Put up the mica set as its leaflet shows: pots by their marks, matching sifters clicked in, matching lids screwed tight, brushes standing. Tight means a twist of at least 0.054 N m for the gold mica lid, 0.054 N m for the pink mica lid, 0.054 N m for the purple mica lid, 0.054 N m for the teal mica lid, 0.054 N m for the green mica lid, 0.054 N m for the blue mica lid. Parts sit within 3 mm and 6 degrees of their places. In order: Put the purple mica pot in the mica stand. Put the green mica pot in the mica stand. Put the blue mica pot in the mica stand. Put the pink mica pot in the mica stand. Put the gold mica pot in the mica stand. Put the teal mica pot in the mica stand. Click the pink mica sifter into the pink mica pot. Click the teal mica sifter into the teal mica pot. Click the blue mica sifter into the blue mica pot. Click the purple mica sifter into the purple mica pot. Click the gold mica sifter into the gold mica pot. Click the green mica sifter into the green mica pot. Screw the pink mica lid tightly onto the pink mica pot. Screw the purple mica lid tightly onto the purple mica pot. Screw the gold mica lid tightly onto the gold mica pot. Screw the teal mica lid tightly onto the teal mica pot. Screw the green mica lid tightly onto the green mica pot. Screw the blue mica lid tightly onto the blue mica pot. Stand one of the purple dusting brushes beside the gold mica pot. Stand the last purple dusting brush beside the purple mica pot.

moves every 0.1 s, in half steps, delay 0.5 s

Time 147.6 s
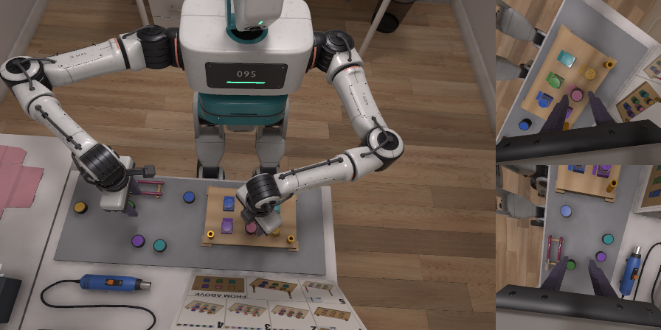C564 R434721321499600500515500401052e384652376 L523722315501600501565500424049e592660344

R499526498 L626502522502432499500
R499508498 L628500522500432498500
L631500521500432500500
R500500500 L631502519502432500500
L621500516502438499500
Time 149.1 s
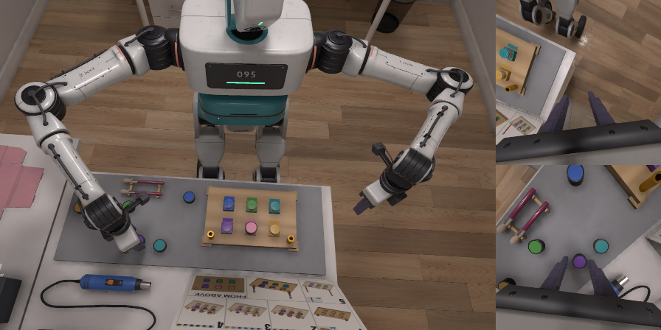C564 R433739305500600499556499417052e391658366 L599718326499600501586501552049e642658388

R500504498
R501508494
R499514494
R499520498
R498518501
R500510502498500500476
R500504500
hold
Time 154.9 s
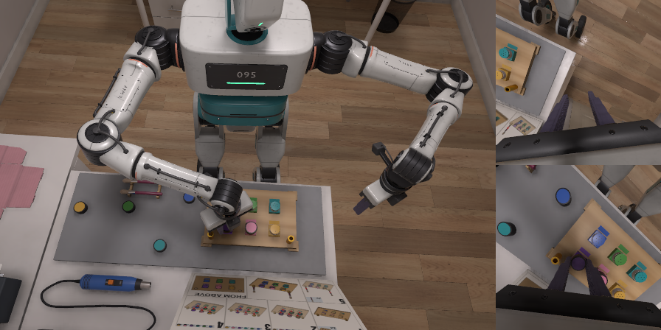C564 R500736314501600499596500529037e430657341 L599718326499600501586501552049e642659388

R502508500500618498500e500496500
R504506501500618500500e504498499
R504506501498618500500
R502506499499618498500
R502506499499618498500e500498500
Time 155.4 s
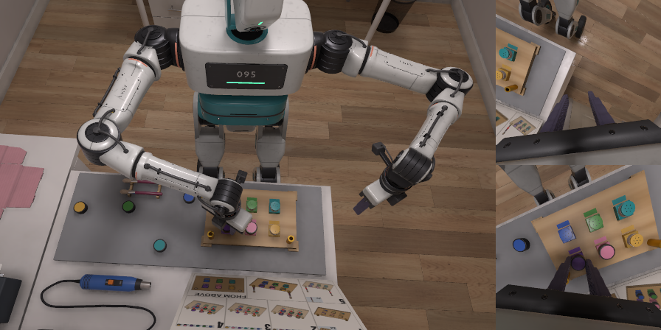C564 R499736314499600498577500436037e430657341 L599718327499600501586501552049e642658388

R502504499500620500500
R503504497500620500500
R503504497498618500500e498494501
R502504499498618500500
R501504496498618500500
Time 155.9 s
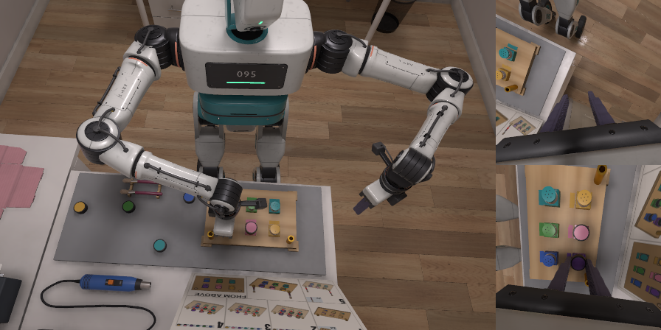C564 R499736315498600499478499402037e430656341 L599718327499600501586501552049e642658388

R501504496498618500500e498494501
R499504498498618500500
R499502498498618500500e498492501
R499502498500620500500
R499502498500620500500e502490500
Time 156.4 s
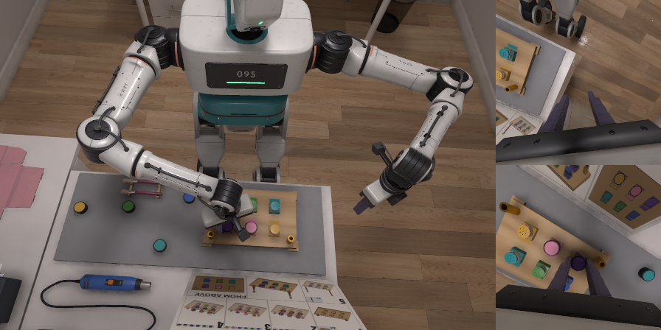C564 R500736316498600501401498486037e431655341 L599718327499600501586501552049e642658388

R499502498500614500514
R498502500500590500510
R500502500500564500500
R500502502500534502500
hold
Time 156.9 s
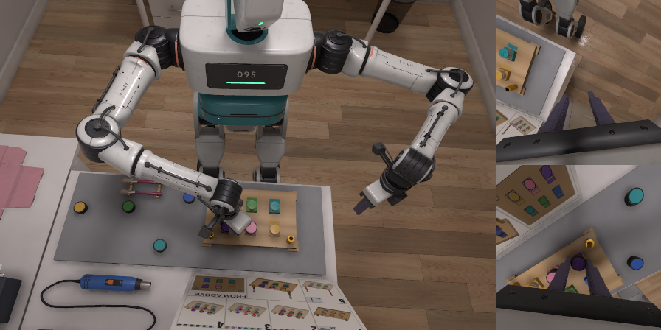C564 R500736315501600502444499583037e431653341 L599718327499600501586501552049e642658388

R500500500
hold
hold
hold
R500500500500476500500
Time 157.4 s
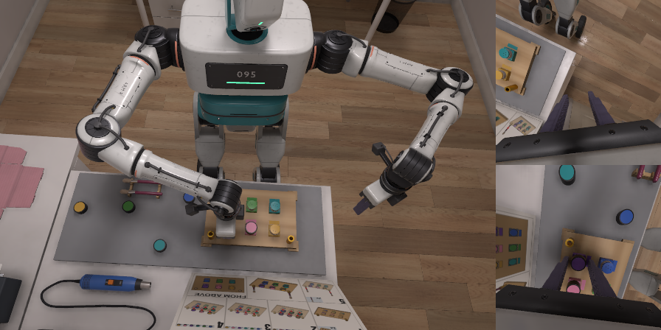C564 R500737315501600501502499600049e431653341 L599718326499600501586501552049e642658388

R500500500500448500500e500500500
R500500500500420500500
R500500500500402500500
R500502500500396500500e496504501
R500500500500394500500
R500500498502392500500
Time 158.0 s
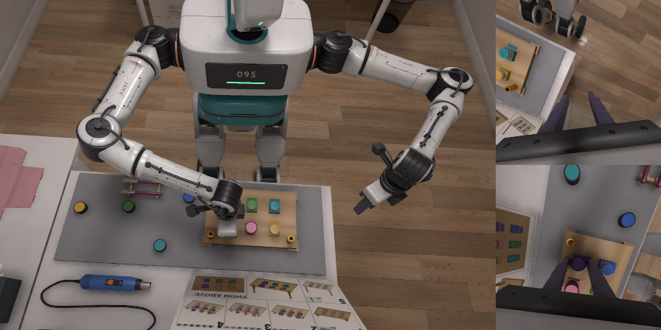C564 R500737315500600501483499599047e431653341 L599718326499600501586501552049e642658388

R500500498502392500500e500502500
R500500500500394500500
R502498500500394500500
R500500500500394500500e502504499
R500502500500392500500
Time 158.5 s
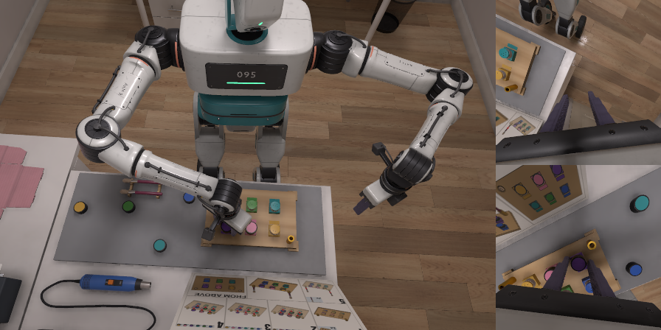C564 R500737316500600501414499551047e431654341 L599718326499600501586501552049e642659388

R500500500500392500500
R500500500500398500488e500502500
R498500500500416500500
R500500500500438502500
R500500500500466500500
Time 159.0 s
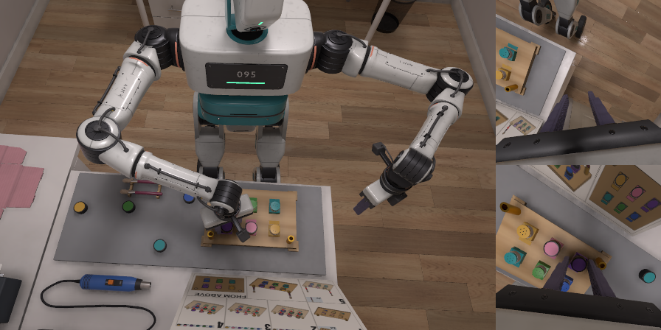C564 R499736315499600501411499455047e431655341 L599717326499600501586501552049e642658388

R500502500500492500500
R500502500500524500496
R500502500500552500500
R500502500500582500500e502490500
R500500500500604500500
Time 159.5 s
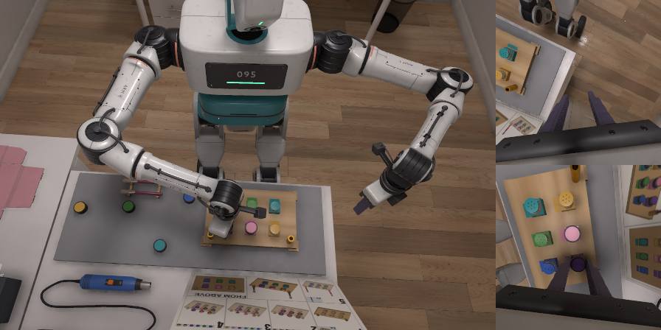C564 R499736315498600500468499405037e431656341 L599718326499600501586501552049e642658388

R500500502500614500500
R500500502500614500500
R500500502500614500500e504494499
R500500502500614500500
R500500502500616500500
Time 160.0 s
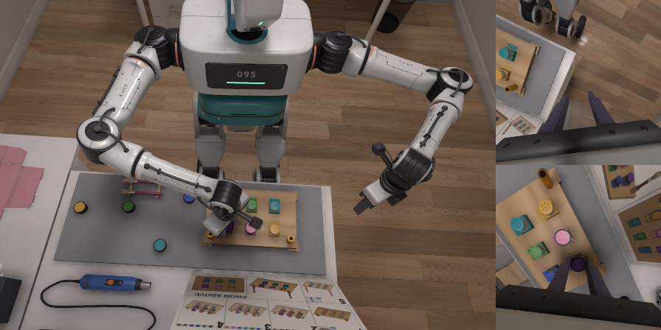C564 R499737315498600500422499437037e431655341 L599718327499600501586501552049e642659388

R500502500500616500500e502492500
R500502500500614498500
R502502500500612498500
R502502500500600500500
R502502500500584500500e502492500
